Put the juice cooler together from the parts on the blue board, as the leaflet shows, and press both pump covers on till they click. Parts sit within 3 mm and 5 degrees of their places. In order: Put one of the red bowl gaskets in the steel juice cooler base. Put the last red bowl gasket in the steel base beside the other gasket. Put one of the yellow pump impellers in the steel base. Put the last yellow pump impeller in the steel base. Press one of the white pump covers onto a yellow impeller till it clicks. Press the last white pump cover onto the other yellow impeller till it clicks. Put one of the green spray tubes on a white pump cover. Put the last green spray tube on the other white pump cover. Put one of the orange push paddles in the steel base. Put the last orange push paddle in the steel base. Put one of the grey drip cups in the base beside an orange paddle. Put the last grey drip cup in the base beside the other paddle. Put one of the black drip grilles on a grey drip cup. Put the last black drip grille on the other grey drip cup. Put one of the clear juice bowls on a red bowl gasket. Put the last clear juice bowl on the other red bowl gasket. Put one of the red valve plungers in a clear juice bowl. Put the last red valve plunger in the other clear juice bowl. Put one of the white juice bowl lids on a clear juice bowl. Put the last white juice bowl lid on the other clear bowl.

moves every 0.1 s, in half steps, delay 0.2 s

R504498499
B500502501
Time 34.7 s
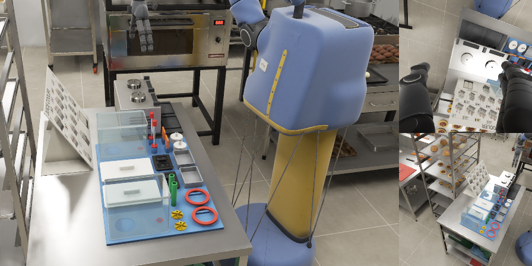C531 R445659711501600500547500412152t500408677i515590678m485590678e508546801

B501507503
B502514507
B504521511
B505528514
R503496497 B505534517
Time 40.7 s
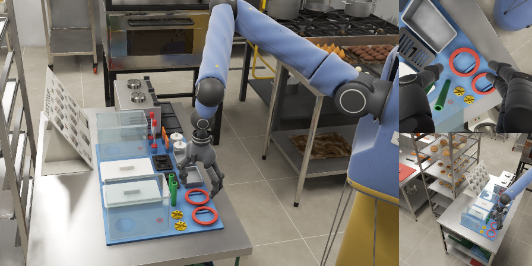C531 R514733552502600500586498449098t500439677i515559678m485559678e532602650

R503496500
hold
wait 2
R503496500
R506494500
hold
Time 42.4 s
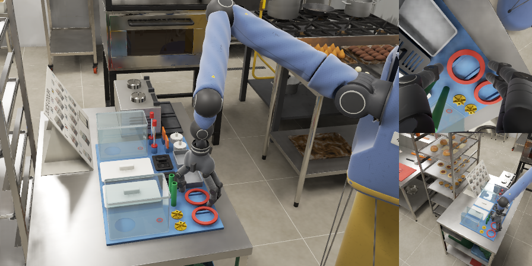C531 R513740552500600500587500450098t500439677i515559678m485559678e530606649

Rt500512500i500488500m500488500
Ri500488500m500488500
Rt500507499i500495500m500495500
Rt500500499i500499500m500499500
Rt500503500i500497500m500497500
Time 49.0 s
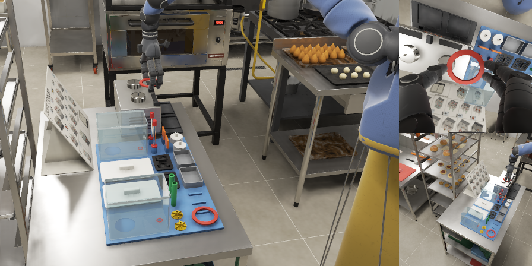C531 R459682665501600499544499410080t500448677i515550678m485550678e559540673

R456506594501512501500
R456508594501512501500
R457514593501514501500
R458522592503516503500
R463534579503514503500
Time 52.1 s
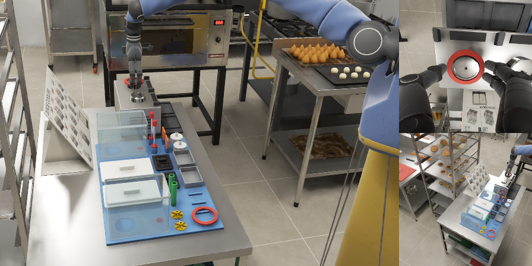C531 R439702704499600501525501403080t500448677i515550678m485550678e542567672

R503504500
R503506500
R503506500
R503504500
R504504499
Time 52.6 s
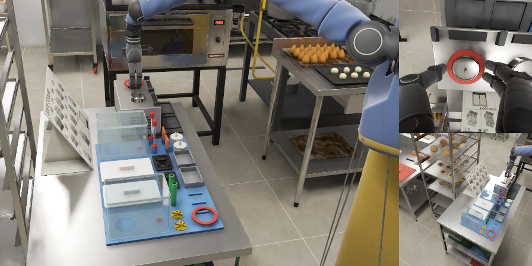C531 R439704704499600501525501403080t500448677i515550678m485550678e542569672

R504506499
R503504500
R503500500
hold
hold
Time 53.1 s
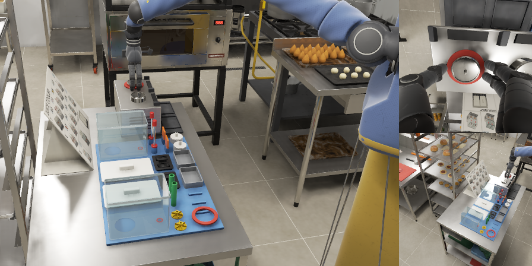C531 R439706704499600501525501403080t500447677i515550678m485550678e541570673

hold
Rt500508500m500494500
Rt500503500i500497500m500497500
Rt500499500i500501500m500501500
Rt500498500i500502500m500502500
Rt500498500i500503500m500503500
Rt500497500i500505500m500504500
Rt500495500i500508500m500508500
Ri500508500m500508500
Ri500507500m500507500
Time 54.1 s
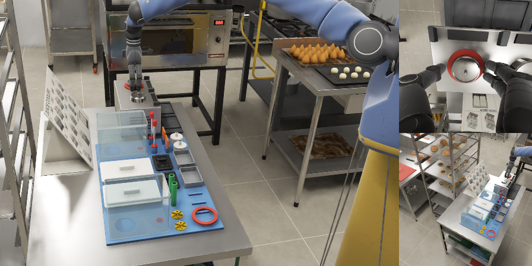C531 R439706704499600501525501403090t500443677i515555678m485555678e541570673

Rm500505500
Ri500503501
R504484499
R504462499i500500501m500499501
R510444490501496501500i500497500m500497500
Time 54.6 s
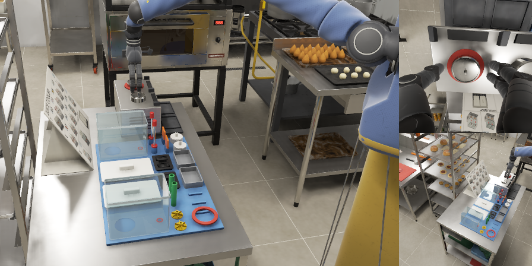C531 R439705704499600501525501403099t500440677i515562678m485562678e542569673

R517436472499490501500
R530444448500484500500i500497500
R542460423500480500500m500499500
R549478407499480499500i500499500
R552488404499480499500
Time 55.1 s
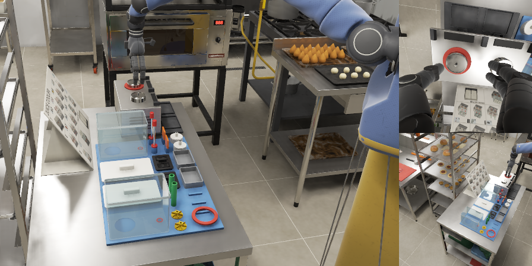C531 R444692694498600502536502407097t500440677i515559678m485559678e549554673

R553496403499482499500
R553498403499484499500
R553500403499484499500
R554504404497484497500
R554506404497484497500
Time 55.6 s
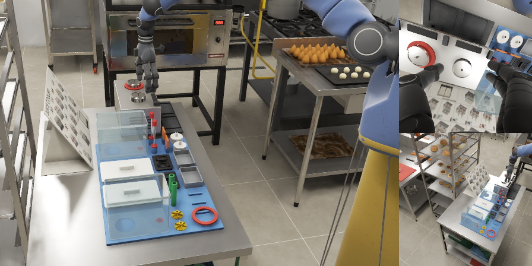C531 R457691667498600502551502414096t500440677i515559678m485559678e556543673

R556506403499486499500
R554508404499486499500
R554508404499484499500
R554510404499484499500
R556510406499484499500
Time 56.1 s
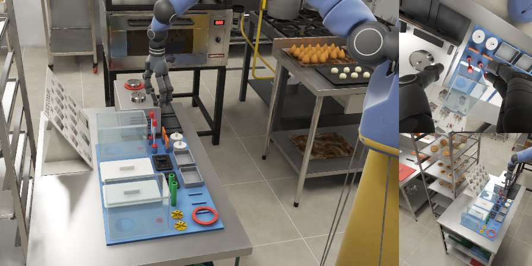C531 R471694641499600501563502422096t500440677i515559678m485559678e557540672

R554512407499484499500
R556512406499484499500t500499500i500501500
R554512404497486500500
R553512406497486500500
R553512406499484499500
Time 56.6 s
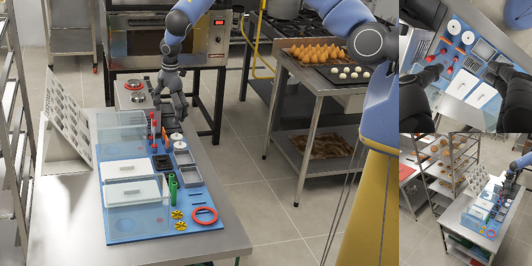C531 R485698615499600501573501432097t500440677i515559678m485559678e554542669

R552514404499484499500
R547514403499484499500
R549514404499486499500
R549514401499486499500
R547514400500484500500
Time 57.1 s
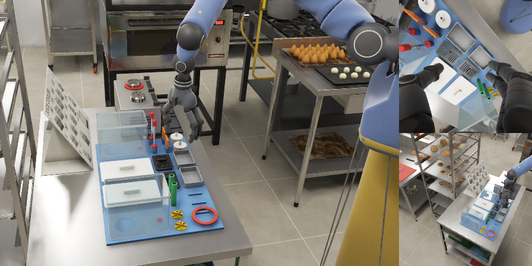C531 R498702588499600500582501443097t500439677i515559678m485559678e544551664

R545514400500484500500
R543514401499486499500e446584466
R537514413499488499500
R530514428500488500500
R526512438500490500500
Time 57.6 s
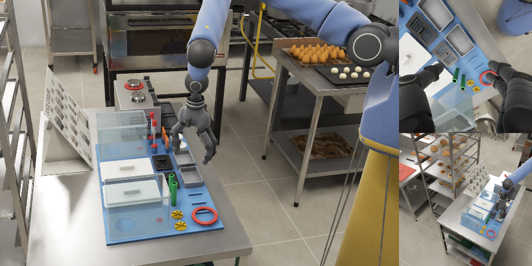C531 R508707562500600500589500455097t500439677i515559678m485559678e530571656

R524510448500492500500
R519508465500494500500
R510504479500496500500
R507502484e492526489
R509502486500498500500e493502484
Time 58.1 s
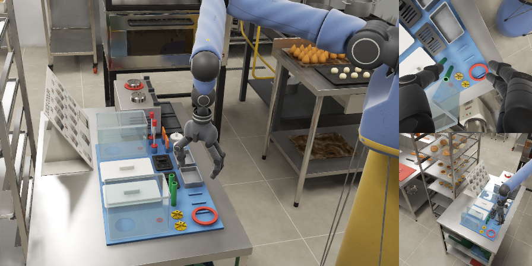C531 R512710550500600500592500462097t500439677i515559678m485559678e523594652

R510502482500496500500e492490480
R510504482
R509504483499498501500
R509502483499496501500
R509502483e495470475
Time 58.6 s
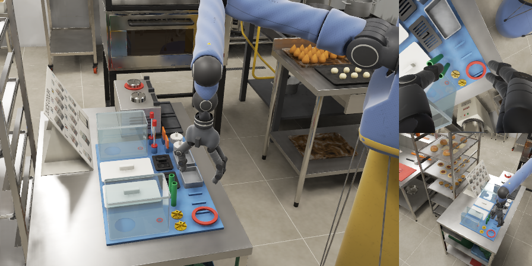C531 R514712545500600500593500464097t500439677i515559678m485559678e521589646

R507502482499498499500e496466473
R509504480499496499500e495470469
R512514469499492501500e491454442
R517524458499490501500e489434412
R519530451500490500500e489438398
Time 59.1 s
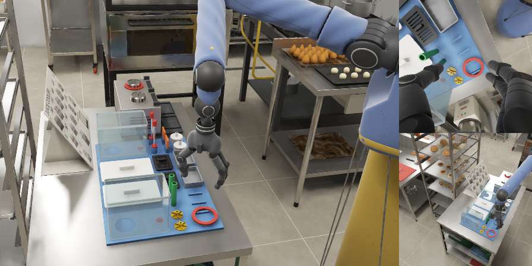C531 R516714539500600500595500468097t500439677i515559678m485559678e518576634

R517544455499492499500e494446391
R516564462e495454376
R511564477e498468387
R506548492e498492432
R503526500
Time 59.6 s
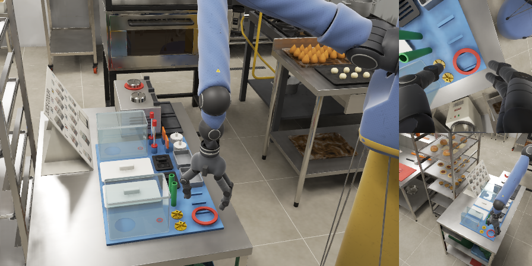C531 R519729528500600501596500473097t500439677i515559678m485559678e516560599

R503508506
R503498503
hold
hold
hold
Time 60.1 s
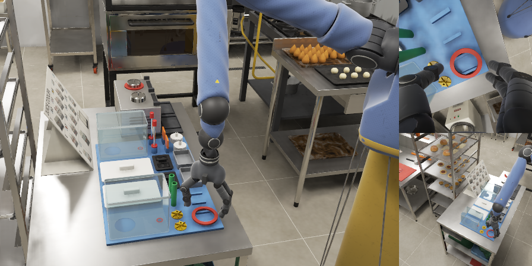C531 R519733528501600500596499473097t500439677i515559678m485559678e516561597

hold
R503496503
hold
hold
hold
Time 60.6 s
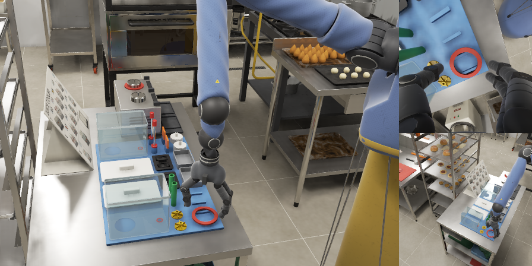C531 R519733528501600500596499473097t500439677i515559678m485559678e516561597

R503500500
R503514500499500501500
R503528500499498501500
R503532503
R503528503
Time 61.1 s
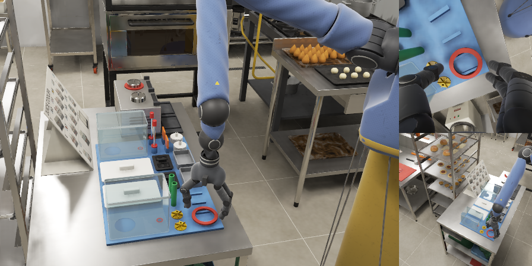C531 R520736528500600499597500474097t500439677i515559678m485559678e515563595

R503516500
hold
hold
Rt500504500i500496500m500495500
Rt500512500i500489500m500488500
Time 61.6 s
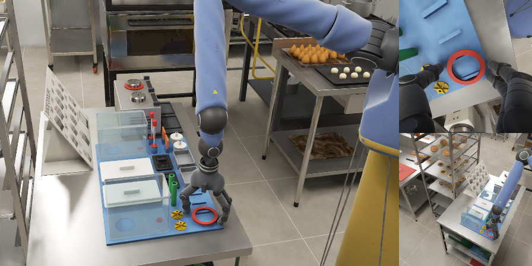C531 R519741528500600499597500474097t500439677i515559678m485559678e514566594

Ri500489500m500488500
Rt500508500i500495500m500495500
Rt500499500i500500499m500499500
Rt500503500i500498500m500497500
Rt500506500i500495500m500494500
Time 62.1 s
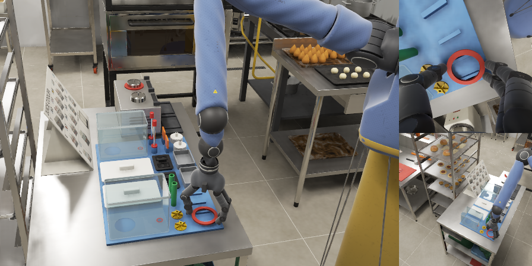C531 R520741528500600499597500474082t500447677i515551678m485551678e514566594

Rt500508499i500494500m500493500
hold
Rt500509499i500494499m500492499
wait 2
R504476501
R503452503500502500500
R500428511500506500500e511476557
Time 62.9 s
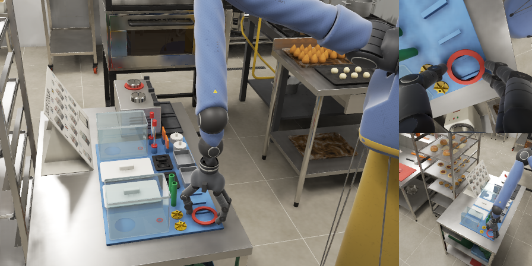C531 R520740528500600499597500474080t500448677i515550678m485550678e514565595

R497418523500508500500e514478576
R493424535500512500500
R486438548503516500500e519474568
R484450555503518500500e528450540
R478454566501520499500e539420517
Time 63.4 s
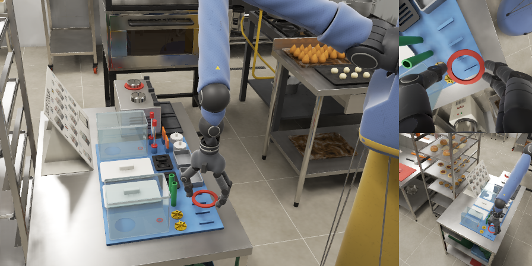C531 R518722534500600498594500467080t500448677i515550678m485550678e519557614

R474454579501520499500e548404506
R468458593501520501500e547424524
R464462600501520501500e541452553
R458466603500520500500e536472565
R454470602501520499500e534476560
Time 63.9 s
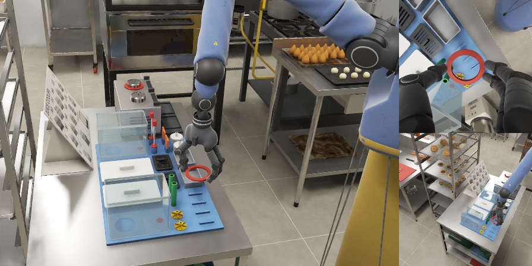C531 R511711554500600499587500450080t500448677i515550678m485550678e532536623

R454470599503518500500e531478545
R454468593501518501500e531476540
R451466593501518501500
R453466594503516500500
R450468594503516500500
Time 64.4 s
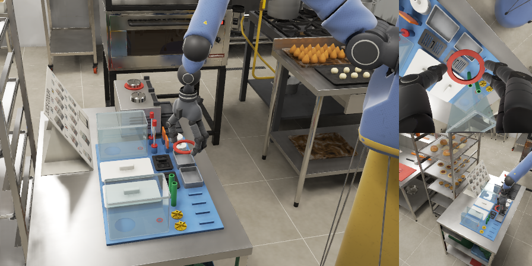C531 R498703581500600498576499435080t500448677i515550678m485550678e543528637

R447468594501518501500e521490524
R447468594501518501500e515494521
R447470592501518501500e511500520
R447472592501518501500e506506517
R446472593500516500500e501510518
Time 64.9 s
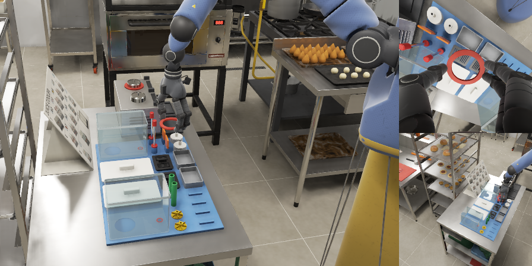C531 R484695607500600499565499424080t500448677i515550678m485550678e550524645

R446472593500516500500e497514517
R447476594501518501500
R448480596501518501500
R448482596501518501500
R448486596501518501500
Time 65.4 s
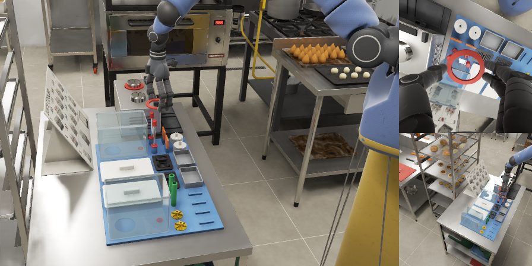C531 R468689633500600499551499414080t500448677i515550678m485550678e553525650

R447490597503518500500
R448496599503522500500
R450504597501524501500
R458522583501520501500
R468538568501514501500e460566511
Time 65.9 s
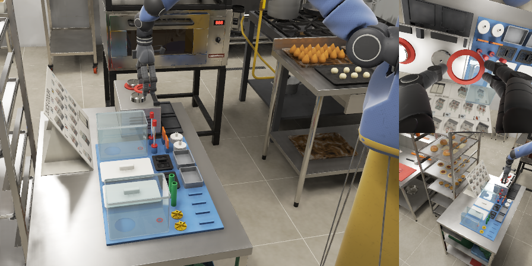C531 R454687659501600499534499406080t500448677i515550678m485550678e549535656

R483546542501508501500e465560507
R496540516e473548504
R503526500
hold
hold
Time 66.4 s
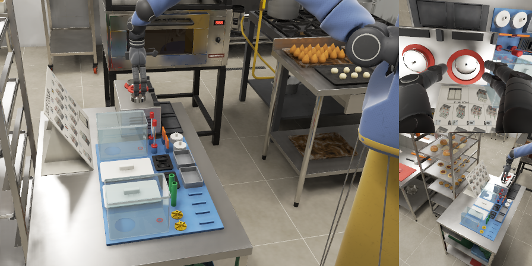C531 R447698672501600499525499403080t500448677i515550678m485550678e543545658

hold
hold
R503500500503500503500
R504502499504500504500
R506502497503500506500
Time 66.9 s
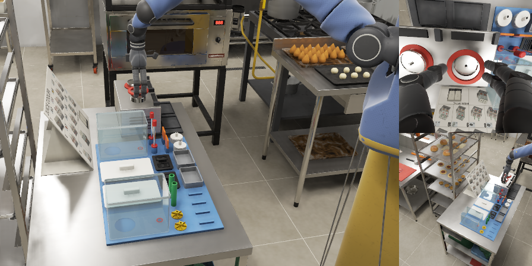C531 R447698672500600500525500403080t500448677i515550678m485550678e543545658

R504502499
R504504501
R504506501
R503504500
R503504500
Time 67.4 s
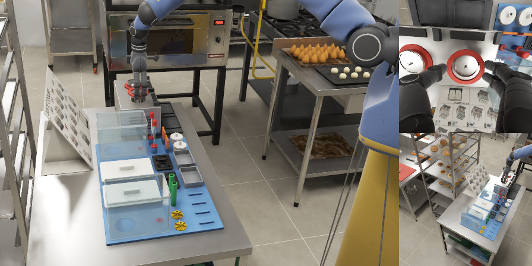C531 R448700672497600502525502403080t500448677i515550678m485550678e544545659

R503504500
R503502500
R503500500
R503502500
R503504500
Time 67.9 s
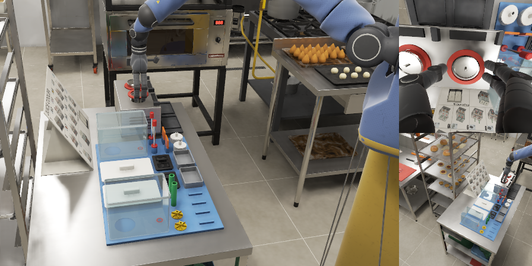C531 R447702671497600501525502403080t500448677i515550678m485550678e543546659

R504504501
R504504501
R503504500
R503504500
R503504500
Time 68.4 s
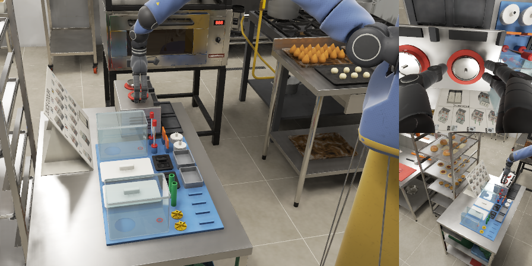C531 R447704671497600501525502403080t500448677i515550678m485550678e543547659

R503504500
R503504500
hold
R503496500
hold
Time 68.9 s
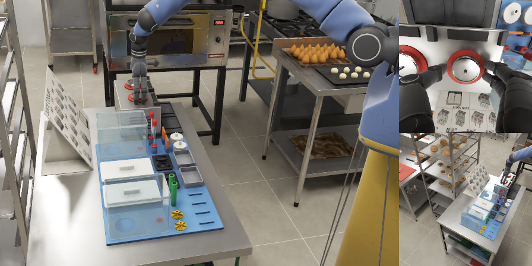C531 R447706671497600501525502403080t500448677i515550677m485550678e542548659

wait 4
R504496499t500505500i500497501m500496500
Rt500501500i500499500m500499500
Rt500499500i500501500m500501500
Rt500498500i500503500m500503500
Rt500497500i500504500m500504500
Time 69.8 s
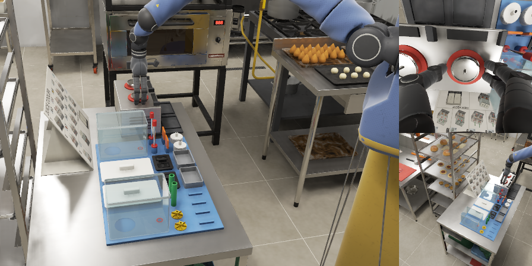C531 R447706671497600501525502403081t500447677i515550678m485551678e542548659

Rt500493500i500508500m500507500
Rt500495500i500508500
Ri500507500
Ri500505500
hold
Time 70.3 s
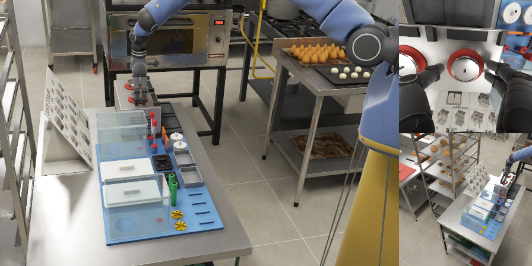C531 R447706671497600501525502403095t500440677i515558678m485558678e542548659

R504488501
R504470501i500501500
R503456500i500498500
R503448500i500497500
R504458501
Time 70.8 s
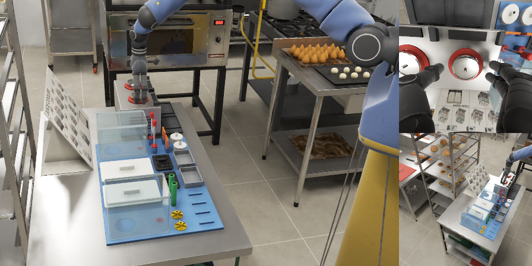C531 R447701671497600501525502403097t500440677i515561678m485558678e544545659

R504476501
hold
hold
hold
hold
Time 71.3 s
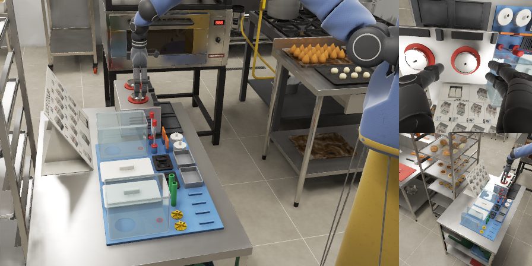C531 R447696671497600501525502403096t500440677i515559678m485558678e545542658

hold
R504494501
hold
hold
R504498501
